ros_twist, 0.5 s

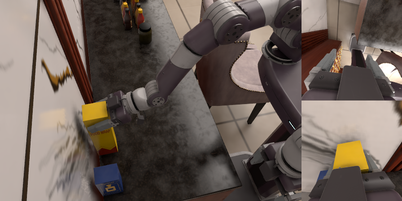R 731 -112 251, 94 0 -34, 0 -100 0, 64. L 318 200 321, 0 0 -100, 0 -100 0, 94. Camera 631 308 914, -12 -56 -82, -98 22 0

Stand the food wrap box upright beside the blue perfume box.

right_twist: {linear: {x: 0.006, y: 0.004, z: -0.023}, angular: {x: 0.00, y: 0.00, z: 0.00}}
right_gripper: {position: 0.058}
left_twist: {linear: {x: 0.000, y: 0.000, z: 0.000}, angular: {x: 0.00, y: 0.00, z: 0.00}}
left_gripper: {position: 0.094}
